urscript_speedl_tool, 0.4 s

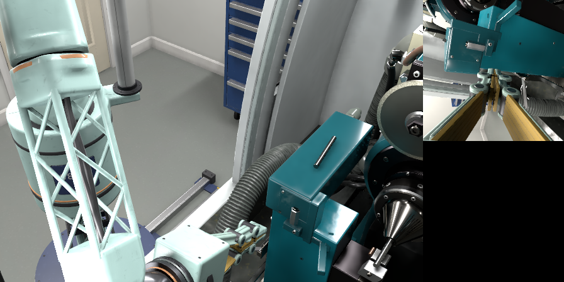R 79 645 527, 55 40 73, -17 91 -38, 0. Base. Camera 1777, 0 63 77, 100 0 0

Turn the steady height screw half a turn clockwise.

speedl(in_tool([0.077, -0.071, -0.020, 0.28, -0.13, 0.17]), a=5)
rq_move(255)
set_base([0.000, 0.000, 0.000])
